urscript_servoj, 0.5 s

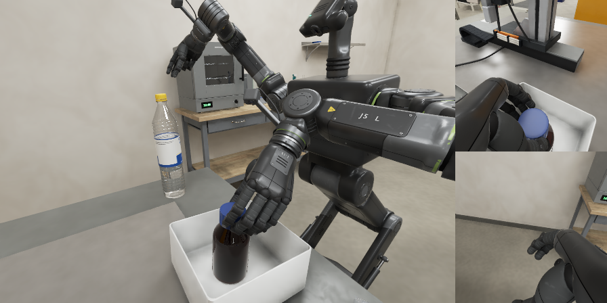R joints 163 40 -127 107 -89 111 -31, 438 -327 389, 52 -13 -84, -15 -99 7, 71, tips 15 4 124, 24 89 125, 6 89 125, -10 40 66, -21 39 59. L joints 93 48 -82 126 43 -94 135, 514 167 153, 45 -37 -81, -64 -77 -1, 47, tips 16 -18 124, 20 -80 125, 4 -80 125, -13 -73 122, -27 -75 109. Torso joints 253. Camera 679 447 384, -46 -82 -35, -86 51 -5
servoj([2.8487, 0.6983, -2.2148, 1.8688, -1.5533, 1.9404, -0.5445]) # right
rq_move(68) # right
set_thumb([0.015, 0.004, 0.124]) # right
set_index([0.024, 0.089, 0.125]) # right
set_middle([0.006, 0.089, 0.125]) # right
set_ring([-0.010, 0.040, 0.066]) # right
set_little([-0.021, 0.039, 0.059]) # right
servoj([1.6213, 0.8451, -1.4267, 2.1937, 0.7572, -1.6457, 2.3561]) # left
rq_move(130) # left
set_thumb([0.016, -0.018, 0.124]) # left
set_index([0.020, -0.080, 0.125]) # left
set_middle([0.004, -0.080, 0.125]) # left
set_ring([-0.013, -0.073, 0.122]) # left
set_little([-0.027, -0.075, 0.109]) # left
set_torso([0.253])

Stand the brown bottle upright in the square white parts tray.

set_thumb([0.014, 0.004, 0.124]) # right
set_index([0.024, 0.090, 0.125]) # right
set_middle([0.006, 0.090, 0.125]) # right
set_little([-0.022, 0.039, 0.060]) # right
servoj([1.6215, 0.8455, -1.4264, 2.1940, 0.7582, -1.6462, 2.3560]) # left
rq_move(34) # left
set_thumb([0.015, 0.002, 0.125]) # left
set_index([0.021, -0.094, 0.126]) # left
set_middle([0.004, -0.095, 0.125]) # left
set_ring([-0.013, -0.095, 0.122]) # left
set_little([-0.027, -0.096, 0.107]) # left
